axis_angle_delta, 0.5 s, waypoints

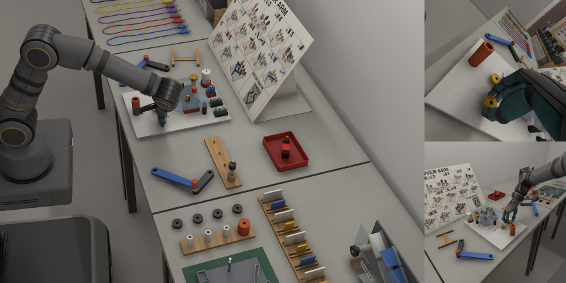R 446 38 24, 1 0 -100, 3 100 0, 19, tips 13 22 104, 18 54 105, 3 54 105. Camera 353 -1159 1134, 14 69 -71, 99 -16 4

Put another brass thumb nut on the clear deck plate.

position: 0.4 0.0 5.0; gripper: 0.4; thumb: 0.3 1.3 -0.3; index: -0.1 -0.8 -0.2; middle: 0.0 -0.4 -0.1
